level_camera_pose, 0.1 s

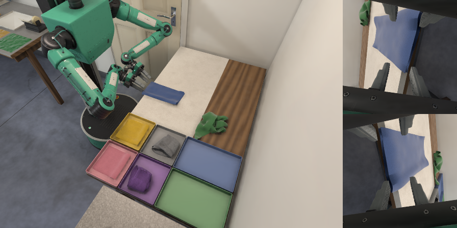R -204 983 993, 83 49 -25, 45 -87 -21, 40. L -166 984 1082, 73 49 -47, -45 87 20, 40. Base. Camera 1013, 0 79 61, 100 0 0
R449746498583549475545413479040 L458746521573549453455587520040 B500500500

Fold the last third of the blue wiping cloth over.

R447743498580555474548417473040 L457742522571555456448583519040
